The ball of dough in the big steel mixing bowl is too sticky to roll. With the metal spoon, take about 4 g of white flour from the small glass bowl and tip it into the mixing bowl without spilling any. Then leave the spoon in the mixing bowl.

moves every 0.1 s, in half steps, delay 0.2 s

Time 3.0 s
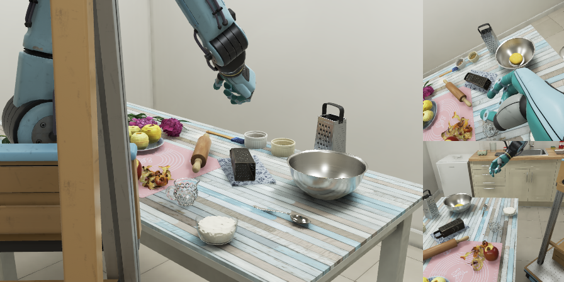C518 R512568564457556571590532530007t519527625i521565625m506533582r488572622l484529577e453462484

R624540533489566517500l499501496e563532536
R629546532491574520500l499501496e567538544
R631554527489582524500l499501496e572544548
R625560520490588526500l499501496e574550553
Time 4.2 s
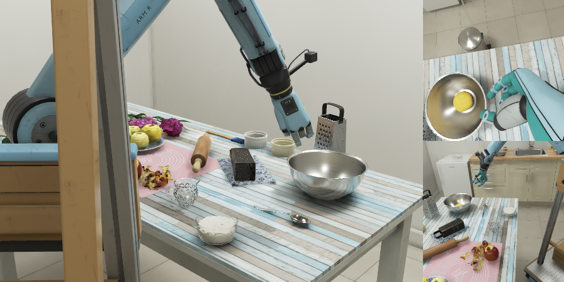C518 R563602572535570562518560422007t519527625i521565625m506533582r488572622l482534563e489489507

R454568492483576541500e551576536
R446558495481568540500e544572531
R444546496482558536500e537566526
R445536499484548532500e530558522
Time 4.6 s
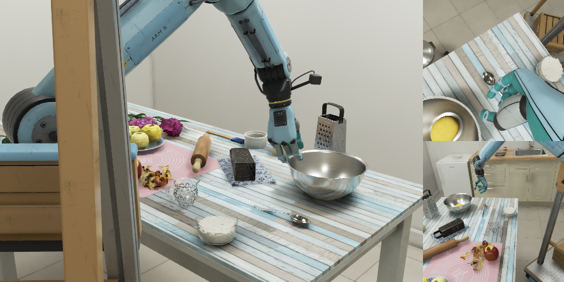C518 R557615570540584537468550420007t519527625i521565625m506533582r488572622l482534562e498501514

R451526499486538527500e525548518
R460518500488528521500e519538513
R470510500492520516500
hold
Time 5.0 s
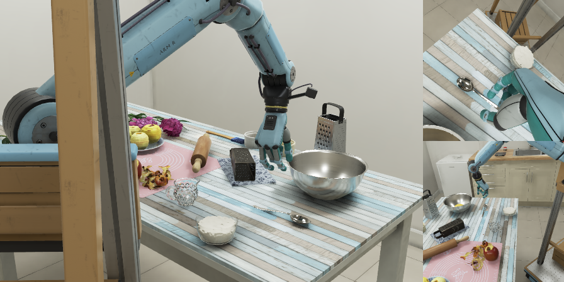C518 R549621569532593521442536427007t519527625i521565625m506533582r488572622l482534562e502509517

hold
R496498499499502502500
hold
hold
